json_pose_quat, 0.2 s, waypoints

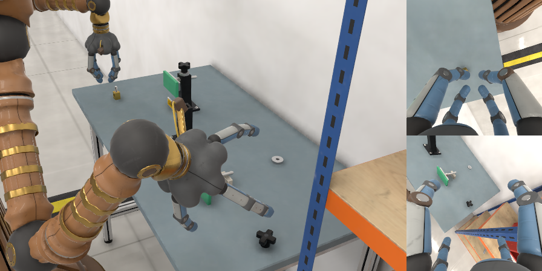R 403 -660 305, 68 36 -64, 34 -93 -15, 195, tips 0 -110 179, 109 0 179, 0 109 179, -109 0 179. L 450 350 106, 0 0 -100, -89 -45 0, 36, tips 0 28 179, 27 0 178, 0 -28 179, -27 0 179. Base. Camera 45 -1270 826, 39 76 -52, 89 -45 2
{"right": {"position": [0.403, -0.660, 0.305], "rotation": [0.142, -0.895, -0.127, -0.402], "gripper": 0.195, "thumb": [0.000, -0.110, 0.179], "index": [0.109, 0.000, 0.179], "middle": [0.000, 0.109, 0.179], "ring": [-0.109, 0.000, 0.179]}, "left": {"position": [0.450, 0.350, 0.106], "rotation": [0.001, -0.851, 0.525, 0.003], "gripper": 0.036, "thumb": [0.000, 0.028, 0.179], "index": [0.027, 0.000, 0.178], "middle": [0.000, -0.028, 0.179], "ring": [-0.027, 0.000, 0.179]}, "base": [0.000, 0.000, 0.000]}

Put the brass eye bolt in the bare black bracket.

{"right": {"position": [0.404, -0.660, 0.305], "rotation": [0.142, -0.895, -0.128, -0.403]}, "left": {"position": [0.478, 0.353, 0.109], "index": [0.028, 0.000, 0.179]}}
